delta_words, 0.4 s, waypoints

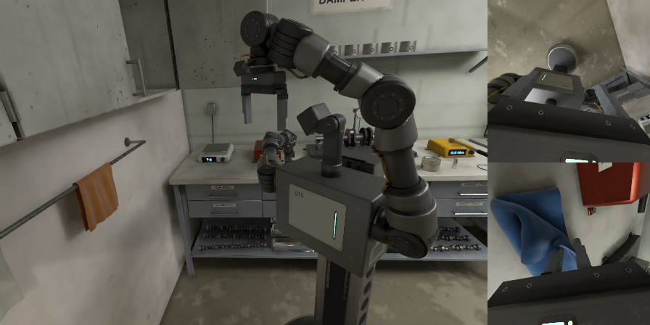R 277 672 1710, 9 80 59, 10 -60 80, 22. L 43 142 644, 0 100 0, -65 0 76, 110. Camera 1611, -2 36 93, 100 6 0

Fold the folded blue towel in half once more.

R right 4 up 36 away 23 tipaway 1 ccw 1 close 3 L right 1 away 1 tipaway 0
